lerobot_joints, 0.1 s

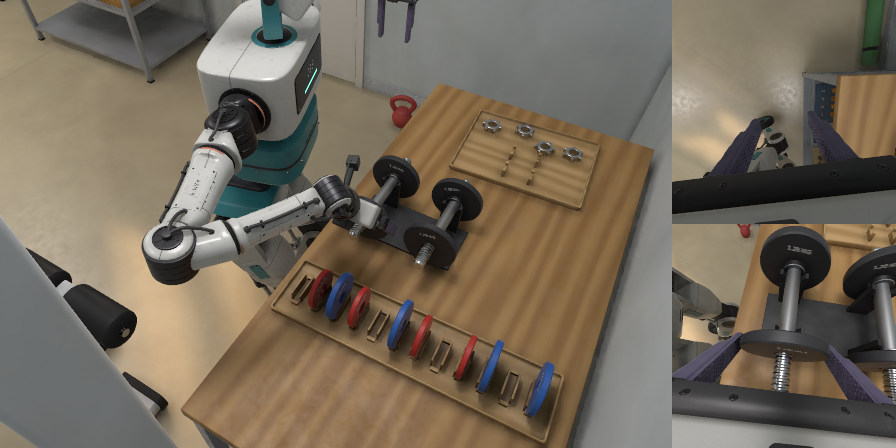R joints 98 90 -102 137 105 -57 -33, 330 -205 79, 16 55 -82, 96 -28 0, 128. L joints 108 103 -83 119 -81 113 -82, 269 481 158, 0 0 -100, 98 -17 0, 75. Torso joints 334. Base. Camera 470 -989 988, -17 63 -76, 97 25 -1
{"right_j1.pos": 97.9, "right_j2.pos": 90.4, "right_j3.pos": -102.0, "right_j4.pos": 137.0, "right_j5.pos": 104.9, "right_j6.pos": -56.6, "right_j7.pos": -32.6, "right_grip.pos": 100, "left_j1.pos": 107.6, "left_j2.pos": 102.8, "left_j3.pos": -82.7, "left_j4.pos": 119.4, "left_j5.pos": -80.9, "left_j6.pos": 113.1, "left_j7.pos": -81.9, "left_grip.pos": 58, "t1.pos": 333.7, "forward.pos": 0.0, "left.pos": 0.0, "turn_left.pos": 0.0}

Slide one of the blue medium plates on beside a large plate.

{"right_j1.pos": 98.0, "right_j2.pos": 90.4, "right_j3.pos": -102.0, "right_j4.pos": 137.0, "right_j5.pos": 105.0, "right_j6.pos": -56.6, "right_j7.pos": -32.6, "right_grip.pos": 100, "left_j1.pos": 107.6, "left_j2.pos": 102.8, "left_j3.pos": -82.7, "left_j4.pos": 119.4, "left_j5.pos": -80.9, "left_j6.pos": 113.1, "left_j7.pos": -81.9, "left_grip.pos": 58, "t1.pos": 333.7, "forward.pos": 0.0, "left.pos": 0.0, "turn_left.pos": 0.0}
